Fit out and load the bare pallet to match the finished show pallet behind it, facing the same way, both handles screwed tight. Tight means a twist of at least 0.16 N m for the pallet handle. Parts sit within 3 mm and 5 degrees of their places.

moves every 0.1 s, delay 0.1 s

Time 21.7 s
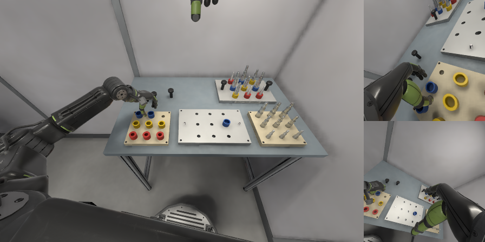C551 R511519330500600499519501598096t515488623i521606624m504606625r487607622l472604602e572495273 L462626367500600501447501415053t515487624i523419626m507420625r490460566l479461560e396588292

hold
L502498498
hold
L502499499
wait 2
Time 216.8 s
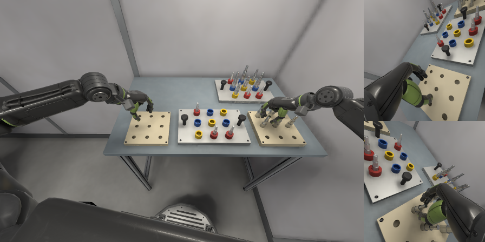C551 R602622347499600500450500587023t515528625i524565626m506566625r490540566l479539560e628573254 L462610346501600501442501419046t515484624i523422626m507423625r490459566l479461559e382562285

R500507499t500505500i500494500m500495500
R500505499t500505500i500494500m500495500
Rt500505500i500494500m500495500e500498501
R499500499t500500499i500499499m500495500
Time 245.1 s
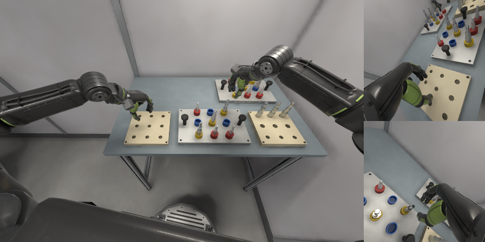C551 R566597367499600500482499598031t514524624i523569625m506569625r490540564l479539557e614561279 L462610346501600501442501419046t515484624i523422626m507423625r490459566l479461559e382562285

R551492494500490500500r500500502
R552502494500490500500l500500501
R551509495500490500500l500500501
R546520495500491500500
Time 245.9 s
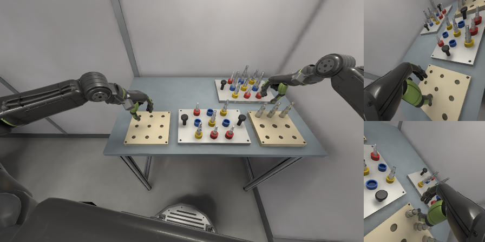C551 R602611363498600500458499591031t514524624i523569625m506569625r490540566l478539559e621568268 L461610346501600501442501419046t515484624i523422626m507423625r490459566l479461559e382562285

R501520499
R500510499
hold
R499499499
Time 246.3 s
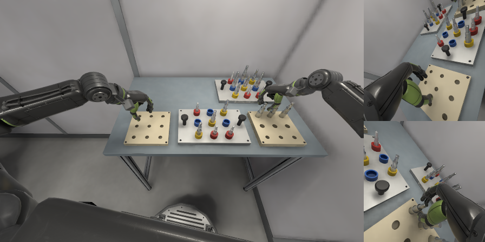C551 R602617363499600500458500591031t514524624i523569625m506569625r490540566l478539559e621571268 L462610346501600501442501419046t515484624i523422626m507423625r490459566l479461559e382562285

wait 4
R499499499
hold
R499499499
hold
hold
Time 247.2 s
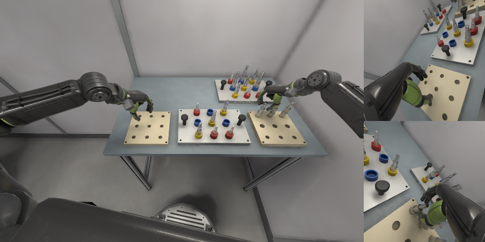C551 R602617363499600500458500591031t514524624i523569625m506569625r490540566l478539559e621571268 L462610346501600501442501419046t515484624i523422626m507423625r490459566l479461559e382562285

R500503499t501505500i500497500m500496500
R500507499
R500509499t500505500i500497500m500495500
R500508499t500504500i500497500m500495500
R500505499t500504500i500497500m500495500
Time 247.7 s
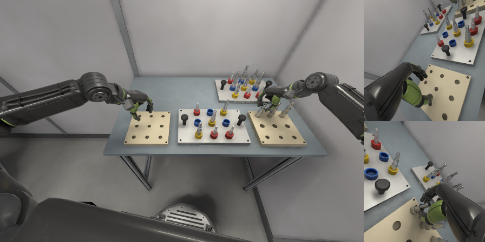C551 R602620364499600500458500591022t515529624i523566625m506565625r490540566l478539559e621572268 L462610346501600501442501419046t515484624i523422626m507423625r490459566l479461559e382562285

R500502499t500504500i500497500m500495500
Rt500499500i500497500m500495500
Ri500497500m500498500
Ri500496501m500501500
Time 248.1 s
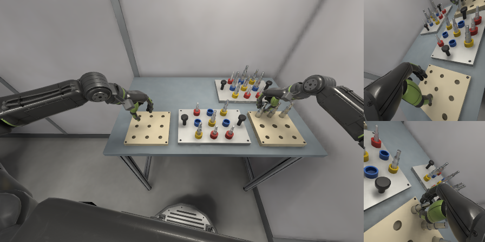C551 R602622364499600500458499591016t515530625i523562625m506560626r490540566l478539559e621573268 L462610346501600501442501419046t515484624i523422626m507423625r490459566l479461559e382562285

hold
Ri500495500
Rt500505499i500498499m500497499
Rt501510498i499496498m500494498r500500497l501501498
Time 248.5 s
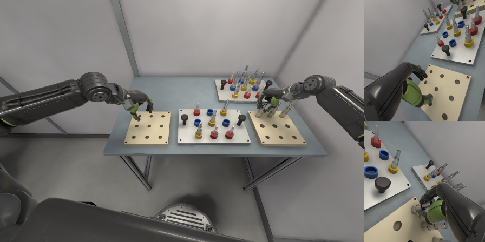C551 R602622364499600500458499591017t515529625i524559626m506561625r490540566l478539559e621573268 L462610346501600501442501419046t515484624i523422626m507423625r490459566l479461559e382562285

Rm500495499
Rr500500497l501501497
Rt501509497i499495498m499495498r500500497
R501499498t501511497i499494498r500500497l500500498
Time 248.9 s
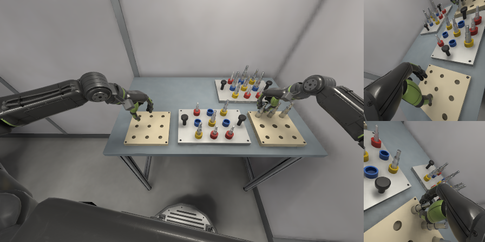C551 R602622364499600500458500591014t515531624i523560625m507559625r490541563l479540557e621573268 L462610346501600501442501419046t515484624i523422626m507423625r490459566l479461559e382562285

Rr500500497l500500498
Rr500500497l500500498
Rl500501498
R499498499m500495498r500501497l500501498
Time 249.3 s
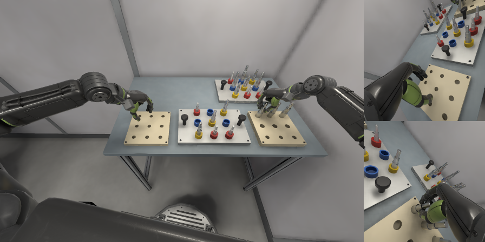C551 R602622363499600500458499591013t515532624i524560625m506559625r490540559l479540554e621573268 L462610346501600501442501419046t515484624i523422626m507423625r490459566l479461559e382562285

R499496499
R500491499
R500482499t501511497i499493498r499501498l500501498
R499473499t501513496m500494497
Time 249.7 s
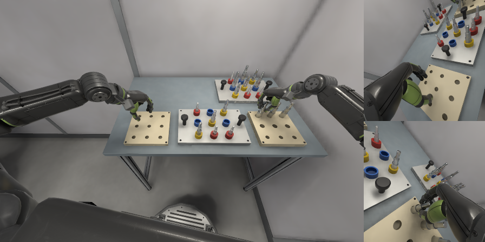C551 R602619363499600500458500591013t515532624i524560625m506559625r490541557l478541552e621572267 L461610346501600501442501419046t515484624i523422626m507423625r490459566l479461559e382562285

R497465499t501515495i499492497m500493496r500501499
R492462498t501516495i498491497m500492496r500501500
R484461496i498490497m500492497r500501500e501482503
R475462494i498491497
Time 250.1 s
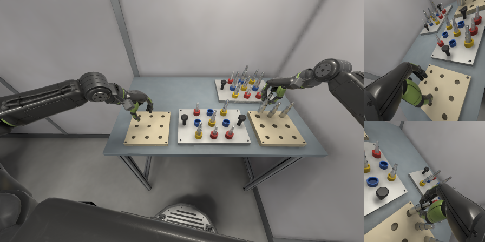C551 R597602363499600500458499591012t515532624i524559626m506559625r490543556l478542551e622566268 L461610346501600501442501419046t515484624i523422626m507423625r490459566l479461559e382562285

R467462493
R461465493
R458468492500501500500
R457475492
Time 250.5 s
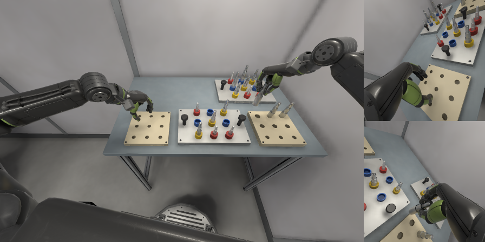C551 R583590360499600500459499591012t515532624i524559625m507558625r490543556l478542551e621560271 L461610346501600501442501419046t515484624i523422626m507423625r490459566l479461559e382562285

R457484492500501500500
R457492492
R458496492500501500500e490494512
R458497492500501500500
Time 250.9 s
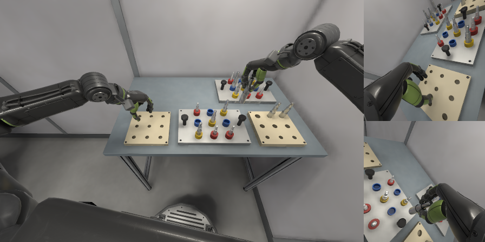C551 R562586357499600500460500592012t515532624i524559625m507558625r490543556l478542551e617557275 L462610346501600501442501419046t515484624i523422626m507423625r490459566l479461559e382562285

R458497491500501500500
R458498491500501501500
R458499492500501500500
R458501492500501500500
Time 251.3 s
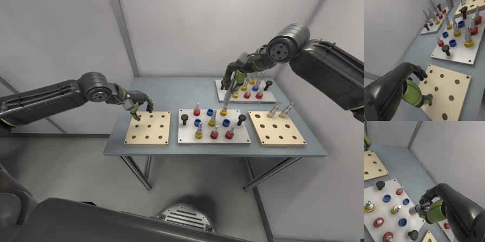C551 R545586354499600500462500592012t515532624i524559625m507558625r490543556l478542551e610557282 L462610346501600501442501419046t515484624i523422626m507423625r490459566l479461559e382562285

R458504492
R461511492500501500500
R465519492e480506514
R472525493e486509509
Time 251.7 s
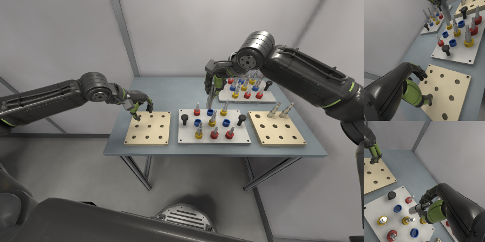C551 R528591351499600499463500593012t515532624i524559625m507558625r490543556l478542551e602558289 L462610346501600501442501419046t515484624i523422626m507423625r490459566l479461559e382562285

R482528495
R490529497t501517495m499491496
R496528498
R500521498
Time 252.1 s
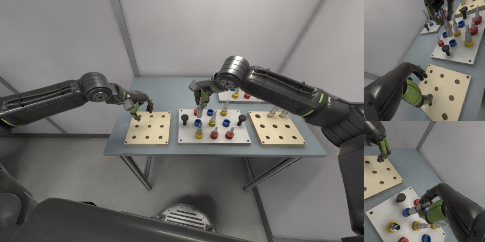C551 R522604350499600499463500593012t515532624i524559625m506558625r490543556l478542551e599565290 L462610346501600501442501419046t515484624i523422626m507423625r490459566l479461559e382562285

R501514498
R501507499
hold
hold
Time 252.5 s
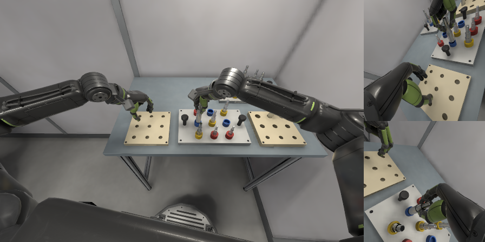C551 R522609350499600499463500593012t515532624i524559625m506558625r490543556l478542551e599567290 L462610346501600501442501419046t515484624i523422626m507423625r490459566l479461559e382562285

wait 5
R501498499
R501500499
R501502499
R501503498
